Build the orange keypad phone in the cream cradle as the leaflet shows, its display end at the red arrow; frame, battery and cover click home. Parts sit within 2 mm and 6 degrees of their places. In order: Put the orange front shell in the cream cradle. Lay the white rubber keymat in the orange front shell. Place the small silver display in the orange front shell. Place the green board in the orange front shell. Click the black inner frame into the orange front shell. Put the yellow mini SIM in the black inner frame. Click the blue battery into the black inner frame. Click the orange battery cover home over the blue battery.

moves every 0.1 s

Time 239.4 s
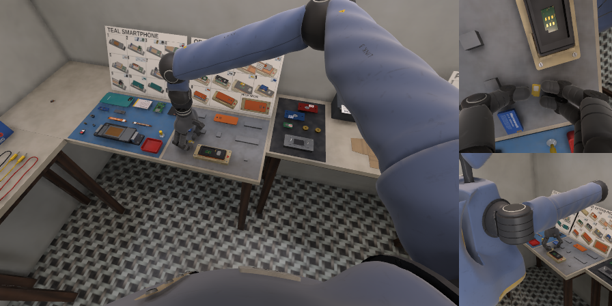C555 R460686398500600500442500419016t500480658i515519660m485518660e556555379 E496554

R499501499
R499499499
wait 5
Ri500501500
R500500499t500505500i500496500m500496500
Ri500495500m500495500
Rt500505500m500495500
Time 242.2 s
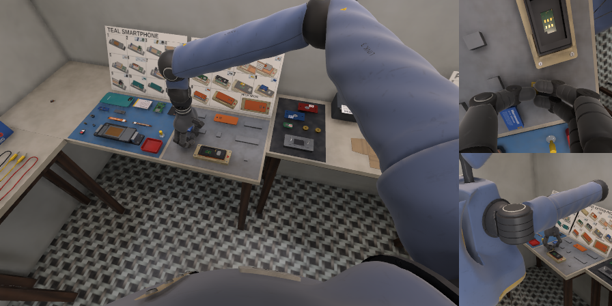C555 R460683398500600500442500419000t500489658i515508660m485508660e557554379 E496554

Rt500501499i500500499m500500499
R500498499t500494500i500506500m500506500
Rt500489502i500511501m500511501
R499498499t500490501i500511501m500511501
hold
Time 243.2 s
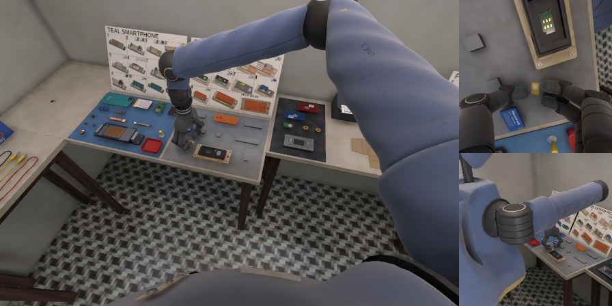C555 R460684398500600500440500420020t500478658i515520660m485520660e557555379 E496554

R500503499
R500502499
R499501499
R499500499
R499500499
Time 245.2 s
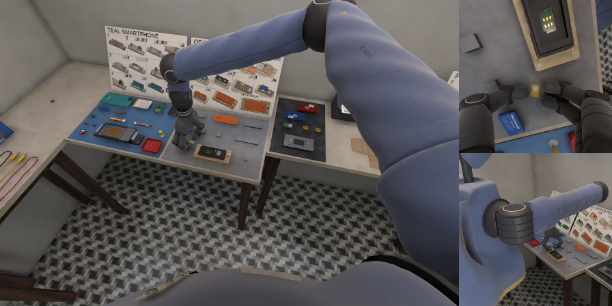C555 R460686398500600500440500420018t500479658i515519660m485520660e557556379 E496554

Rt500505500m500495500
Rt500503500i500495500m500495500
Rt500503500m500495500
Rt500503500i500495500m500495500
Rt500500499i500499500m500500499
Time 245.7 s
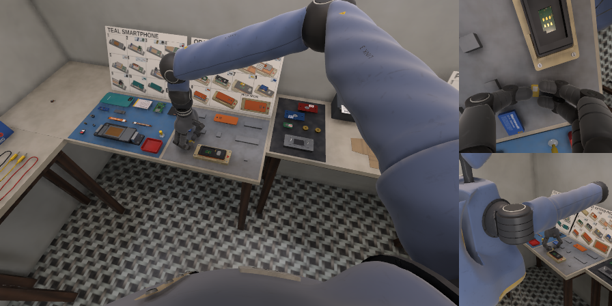C555 R460686398500600500440500420008t500484659i515514660m485514661e557556379 E496554

Rt500502498i500498498m500498498
hold
Rt500503499i500497499m500497499
hold
R500499499
R500498499
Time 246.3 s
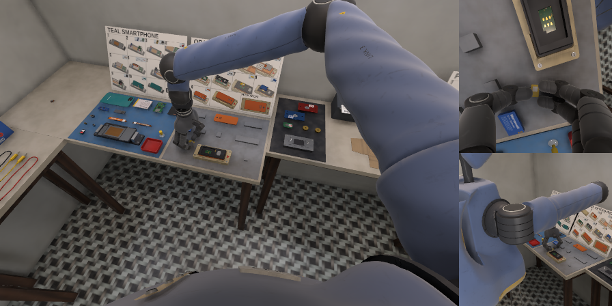C555 R460686398500600500440500420008t500483659i515514660m485514660e557556379 E496554

R499496499
R499493499
R499493499
hold
hold
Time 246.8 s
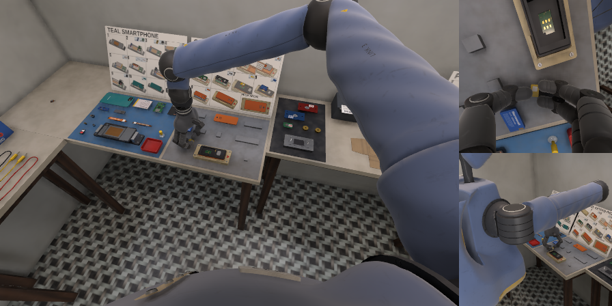C555 R460684398500600500440500420008t500483659i515513660m485513660e558555379 E496554

hold
R499494499
R500489499
R503482497500499500500
R506480493500496500500
R513481486500492499500
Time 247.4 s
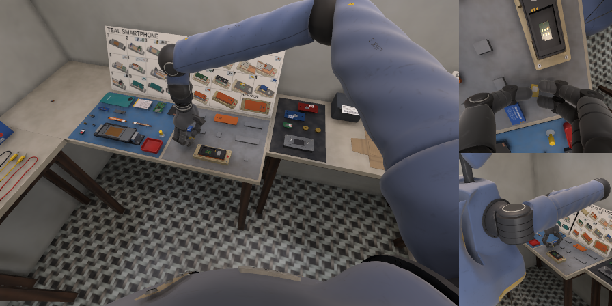C555 R462678396500600500442500419008t500483659i515513660m485513660e560551379 E496554

R520485481500489499500
R524491478500487500500
R525497477499486500500e523493498
R525501476499486499500e521495498
R524503477499487499500e520497498
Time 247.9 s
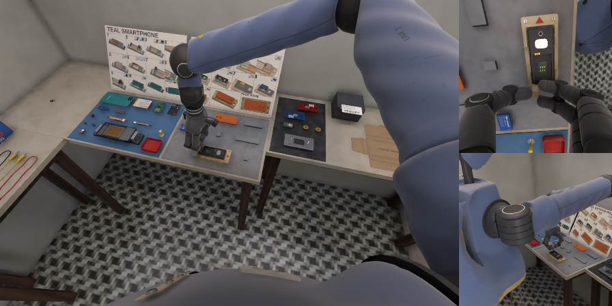C555 R473673385500600500462500407008t500483659i515513660m485513660e572545378 E496554

R519504482500490500500
R512505489500493500500
R505504493
R501500497499499499500
hold
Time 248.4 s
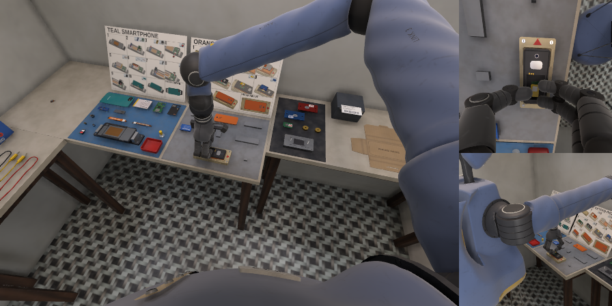C555 R480676380500600500473500404008t500483659i515513660m485513660e577545378 E496554

hold
R499501500500499500500
R498503500500498500500
R498503500
R499503500
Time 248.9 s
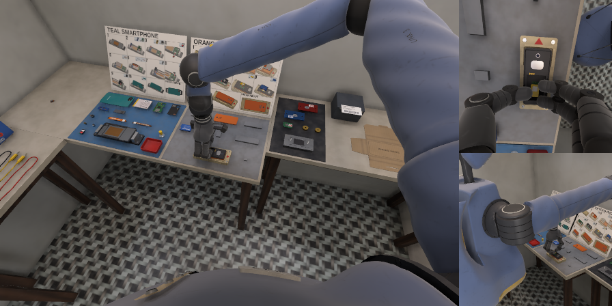C555 R479677380500600500474500403008t500483659i515513660m485513660e576546378 E496554

R500502499
R500502499i500498499m500499499
Rt500501500i500499500m500499500
Rt500499500i500501500m500501500
R499499499t500497500i500502500m500502500
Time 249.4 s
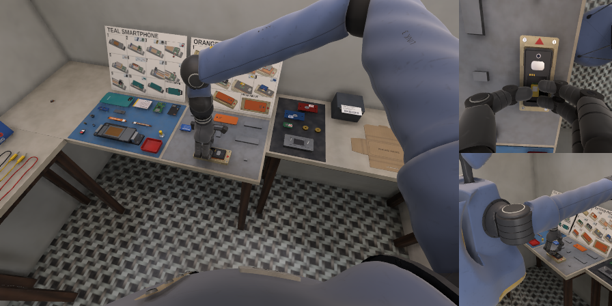C555 R480678381500600500474500403008t500483659i515514660m485514660e576547378 E496554

Rt500496500i500503500m500503500
Rt500497500
R499499499
hold
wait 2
R499497499
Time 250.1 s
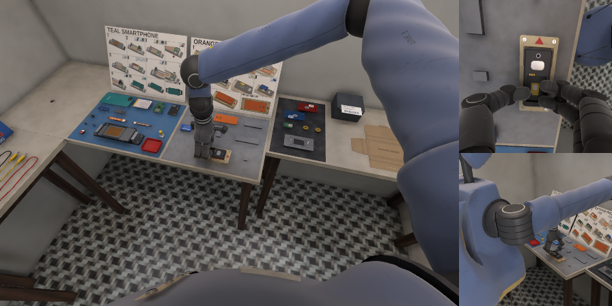C555 R479678380500600500474500403014t500480659i515516660m485516660e576547378 E496554

R499494499t500496501i500505500m500504500
R499490498t500488501i500513500m500513500
R499488496t500483503i500520504m500520504
R497489493t500483509i500521512m500521512
R496492490499500501500t500488510
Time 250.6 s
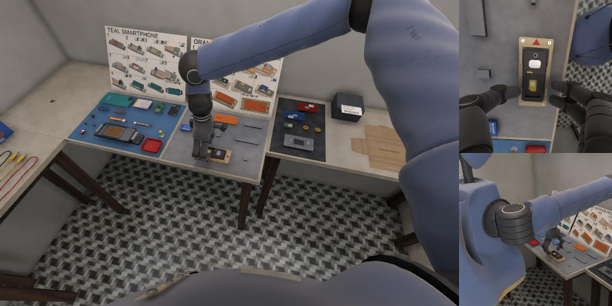C555 R479674379500600500474500403056t500461666i515539669m485539669e577545378 E496554

R496495488498500501500m500507506
R497498488t500496503
R497500488498500500500t500497502
R496500488t500500499
R497501491499500500500t500502499
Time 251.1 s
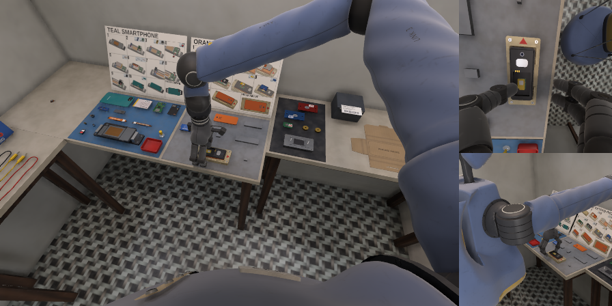C555 R477674373499600497474497403064t500456671i515543672m485542672e577545378 E496554

R498502494t500502499
R499504496t500499500
R499505498t500499500
R499504499
R499502499
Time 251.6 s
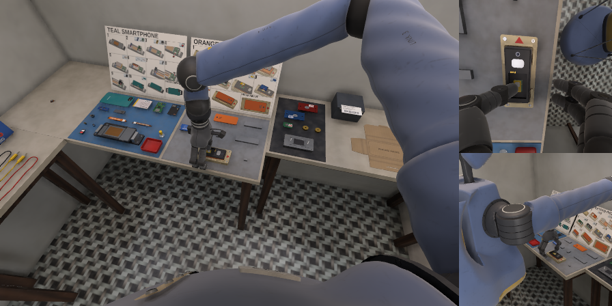C555 R477676372499600496474496403064t500456670i515543672m485542672e576547378 E496554

R499500498
R498499497
R498499497
R499499497t500500501
R499499497
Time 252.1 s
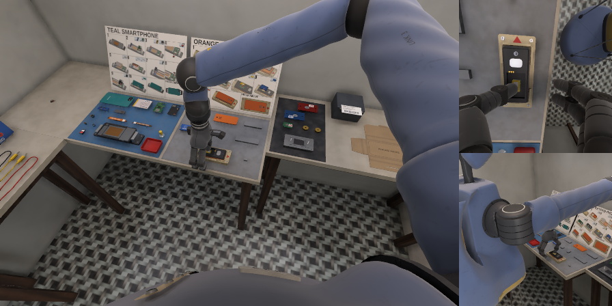C555 R477676371499600497474497403065t500455671i515543672m485542672e576548378 E496554

hold
R499500498t500501500
R499500498499500500500
R499498499e501498500
R500496500499499500500
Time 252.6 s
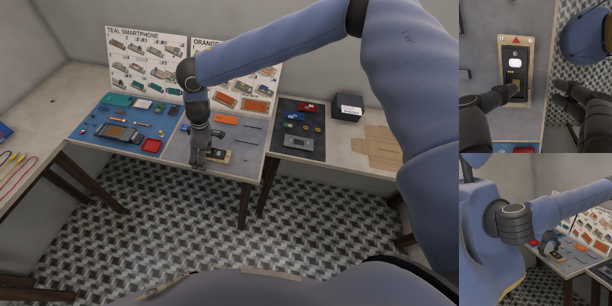C555 R477676371499600496474496403064t500456671i515543672m485542672e576547378 E496554

R502494499499490500500
R506494498499479500500
R510495499499465500500
R512497500499456500500e502483499
R512498503498452500500e497480499
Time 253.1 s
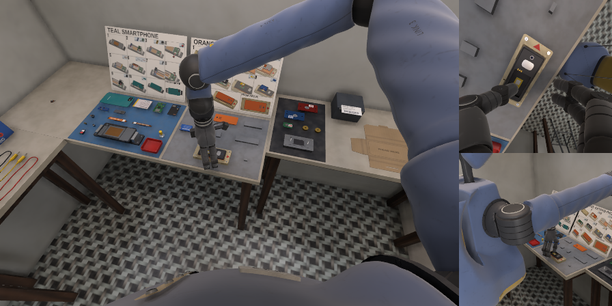C555 R482674371502600494529494404064t500456671i515543672m485542672e576541378 E496554

R511498506498451499500
R509498510499451498500
R508499512499452498500
R506500512499456498500e485483499
R503501510499462499500e486486499
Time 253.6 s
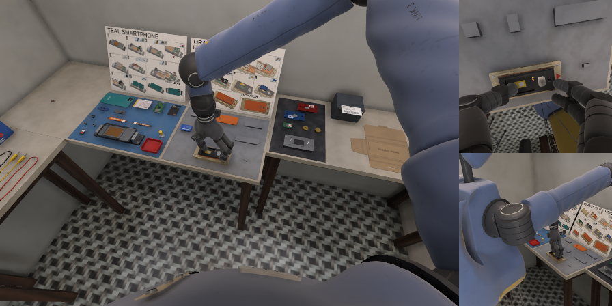C555 R486674377509600496591490459064t500456671i515543672m485542672e570531377 E496554

R500501507500475499500e489493500
R499502503500489499500e493498500
R499502500
R500502499
hold
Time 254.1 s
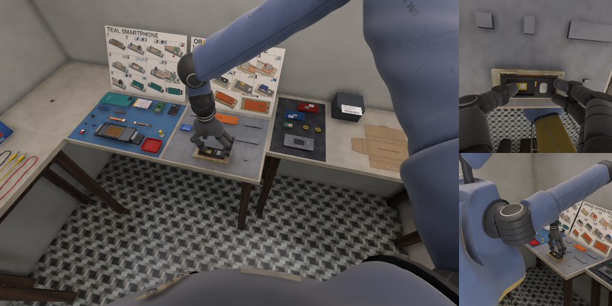C555 R487675379510599497596490474064t500456671i515543672m485542672e567528377 E496554

R501500498
hold
R502500498
R502500498
R502500498
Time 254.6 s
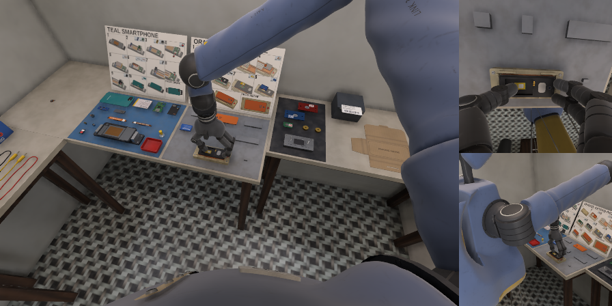C555 R488675378509600497596490474065t500455671i515543672m485542672e568528377 E496554

R501499499
R501497499
R498495500
R494493500
R493493500
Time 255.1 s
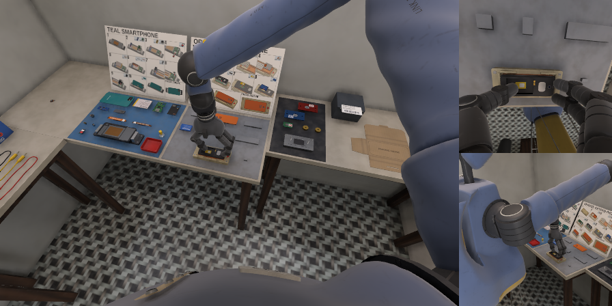C555 R487673378510599497596490474064t500456671i515543672m485542672e568527377 E496554

hold
hold
hold
R496498503500495501500t500503497i500495493m500495493
R490497509500488501500t500510491i500488488m500488488
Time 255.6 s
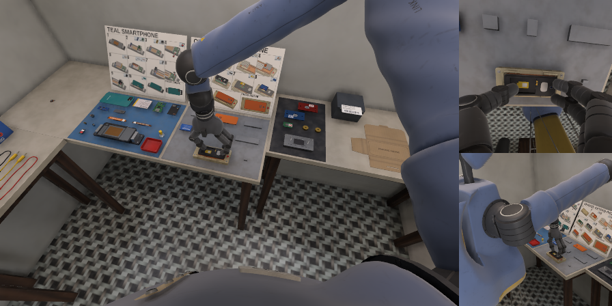C555 R486673379510599497597490476061t500457670i515541670m485541670e567527377 E496554

R480497520499475502500t500511489i500489490m500489490
R471498529498463503500t500508492i500492495m500492495
R467498534497457504500t500504496i500498498m500498499e469491499
R466498535498456504500i500497499m500497499
R466498536499455504500t500500501i500499499m500499499
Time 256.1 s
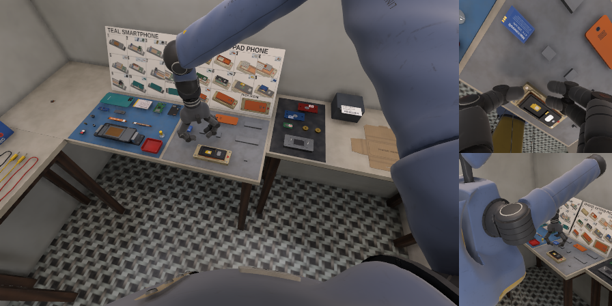C555 R470673396505600498589496546037t500469659i515528660m485528660e553523376 E496554

R465500537500453504500t500497503i500495499m500495499
R465502537500453504500t500502500i500499500m500499500
R466505536500454504500
R472507529501463503500
R480507519501475503500
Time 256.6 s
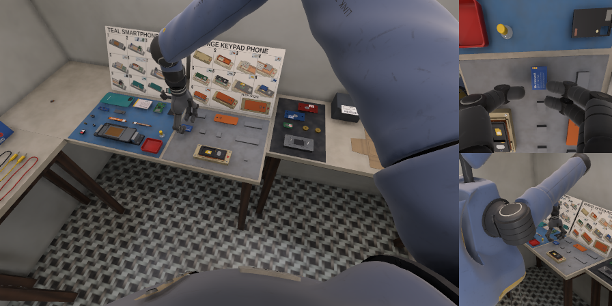C555 R455676414501600499532501595034t500471659i515527660m485527660e533521374 E496554

R490505508501488502500
R498501502501496501500
R500499499
hold
R499500499
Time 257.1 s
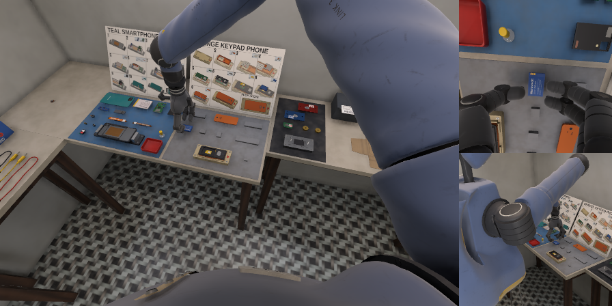C555 R453676416500600499525501597034t500471659i515527660m485527660e530522373 E496554

R499503499
R500507500
R500510500501501500500
R500510500
R500508499
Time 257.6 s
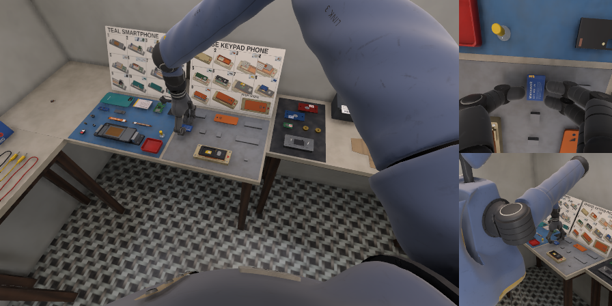C555 R453681416500600500526500597034t500471659i515527660m485527660e530525374 E496554

R499507499
R499504499
hold
R500499499
Rt500505499i500495500m500496500
hold
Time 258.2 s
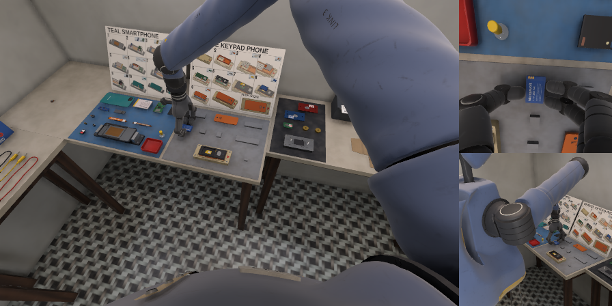C555 R453683416500600500526500597032t500472659i515526660m485526660e530527374 E496554

Rt500504500i500495500m500495500
Rt500499500i500499500m500496500
Rm500499500
Rt500501498i500498499m500499499
Rt500504498i500497499m500498499
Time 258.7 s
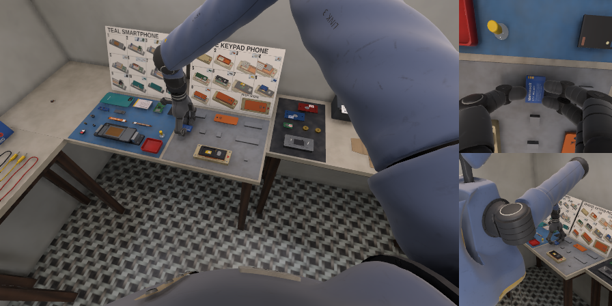C555 R453683416500600500526500597027t500474658i515523660m485523660e530527374 E496554

hold
R499499499t500505499i500495499m500496499
hold
Rt500505498i500495498
hold
Rm500496498
R499498499
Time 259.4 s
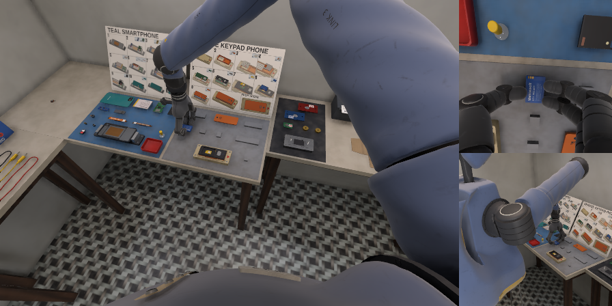C555 R453683416500600500526500597026t500474659i515523660m485522660e530527374 E496554

R499495499
R500488498500502500500
R502480496500507500500
R505477493500516500500
R508480488500528500500
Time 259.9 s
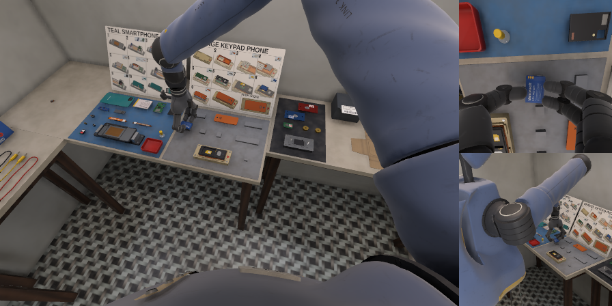C555 R455675414499600500542500591026t500474659i515522660m485522660e534523374 E496554

R511486484500538500500
R512493482499543500500
R512497482499545499500e523513505
R512498481499545499500
R512498480499545500500
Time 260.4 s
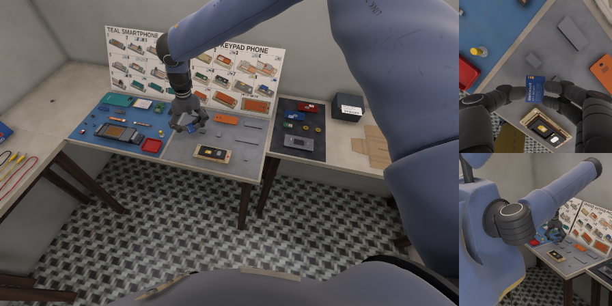C555 R461672405500600500594500534026t500474659i515522660m485522660e548526376 E496554

R513499481500545500500
R513499482500545499500
R512500481499544499500
R512499481499544500500
R513499481500545500500e520516501
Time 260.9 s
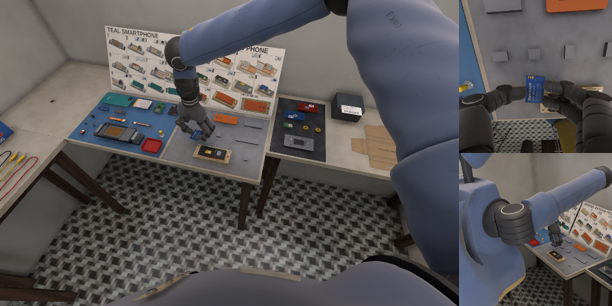C555 R468672396499600500589501454026t500474659i515522660m485522660e562536378 E496554

R513499482500545499500
R512499481499544500500
R512500481499545500500
R512500482500545500500
R512501481500545499500e515515499
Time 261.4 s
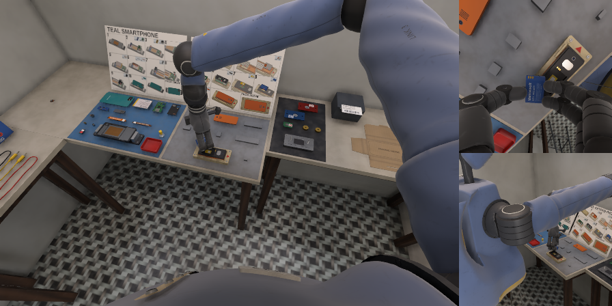C555 R475672386499600500527501404026t500474659i515522660m485522660e573544378 E496554

R512502481499545499500e515515499
R511504483499540500500
R508506487500529500500
R505507492500517499500
R501503496499507499500
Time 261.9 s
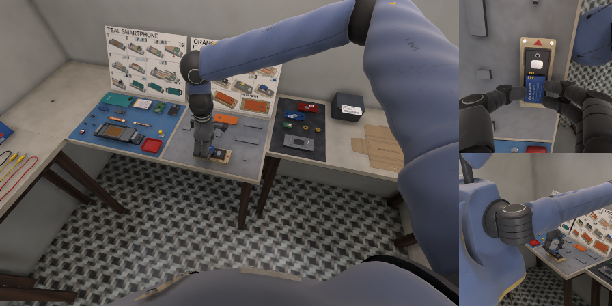C555 R479675380500600500473500404026t500474659i515522660m485522660e579551378 E496554

hold
R499499499500500500500
hold
hold
R499500499498499503500
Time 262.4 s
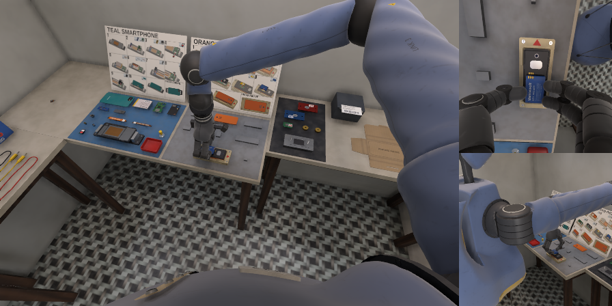C555 R479675380500600499473499404026t500474659i515522660m485522660e580552378 E496554

R499500499496499506500
R500501500496500506500
R499501500496500505500
R498502499
R499502499
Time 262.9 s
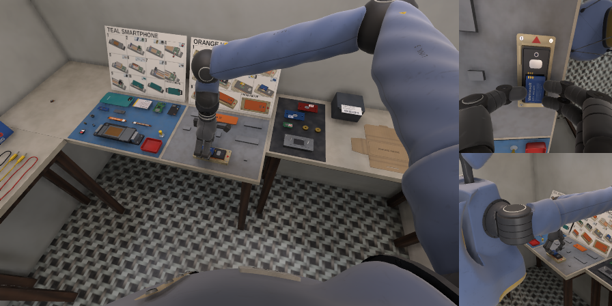C555 R479677380492599493474491404026t500474659i515522660m485522660e587556376 E496554

R501501500500500501500
R502500501
R501500500502500498500
R499501499504500495500
R498501498505500493500
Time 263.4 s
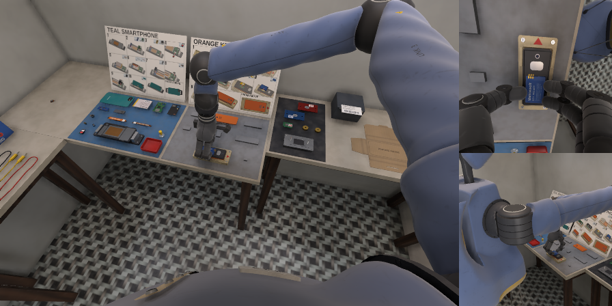C555 R480678380495600496474495404026t500474659i515523660m485523660e585556376 E496554

R498501498505500494500
R498500498503500496500
R499500498
hold
hold
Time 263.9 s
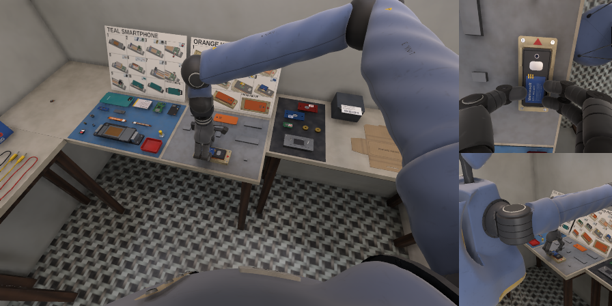C555 R480678380500600500474500403026t500474659i515522660m485522660e579554377 E496554

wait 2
Rt500504498i500496499m500497499
Rt500501500i500499500m500499500
Rt500499500i500501500m500501500
Rt500498500i500502500m500502500
hold
Ri500502500
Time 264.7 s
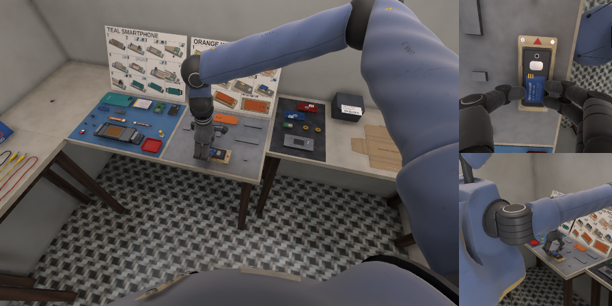C555 R480678380500600500474500403030t500472659i515524660m485524660e579554378 E496554

Rm500501500
R499497499
R499495499t500506500i500496500m500496500
Ri500495500m500495500
Rt500506500i500495500m500495500
Ri500497500m500497500
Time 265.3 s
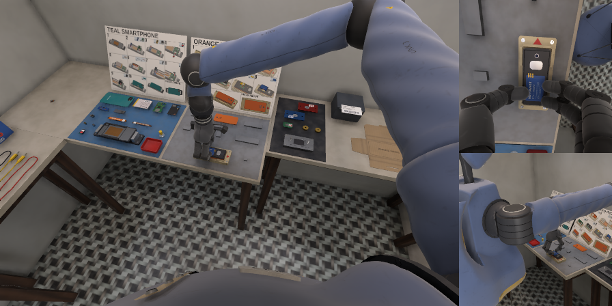C555 R479677380500600500474500403020t500478659i515520660m485520660e580553378 E496554

Rt500503497i500496498m500496498
Rt500501500i500499500m500499500
Rt500502499i500497499m500497499
Rt500505498i500495498m500495498
R499500499t500500501i500501501m500501501
